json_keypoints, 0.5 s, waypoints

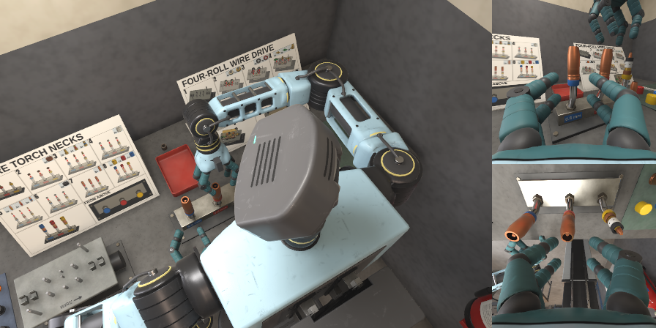R 343 24 219, -26 0 -97, -1 -100 0, 42, tips 19 -29 131, 19 29 131, -19 29 131, -19 -29 131. L 290 152 119, 90 -38 22, -39 -92 0, 42, tips 19 29 131, 19 -30 132, -19 -29 131, -19 29 131. Base. Camera -88 165 1079, 45 -23 -86, -49 -87 -2
{"right": {"points": [373.3, 23.8, 335.0, 342.9, 55.5, 219.1, 342.1, -6.9, 219.0], "thumb": [18.8, -29.4, 130.6], "index": [18.6, 29.2, 130.9], "middle": [-18.6, 28.6, 130.9], "ring": [-18.6, -28.7, 130.9]}, "left": {"points": [182.2, 197.6, 93.2, 277.9, 123.3, 119.5, 302.1, 180.6, 119.4], "thumb": [18.6, 28.8, 131.1], "index": [18.6, -29.6, 131.5], "middle": [-18.6, -28.6, 131.4], "ring": [-18.6, 28.9, 131.1]}, "base": [0.0, 0.0, 0.000]}

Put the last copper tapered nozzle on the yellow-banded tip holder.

{"right": {"points": [408.3, -126.4, 326.3, 381.8, -91.8, 210.3, 372.7, -153.3, 210.7], "thumb": [18.8, -29.2, 130.6], "index": [18.6, 28.8, 130.8], "middle": [-18.6, 28.7, 130.8], "ring": [-18.6, -29.0, 130.9]}, "left": {"points": [182.2, 196.6, 93.4, 278.0, 122.5, 119.6, 302.1, 179.5, 119.6], "index": [18.6, -29.2, 131.5], "middle": [-18.6, -28.4, 131.1], "ring": [-18.6, 29.2, 131.1]}, "base": [-0.1, 0.0, 0.000]}
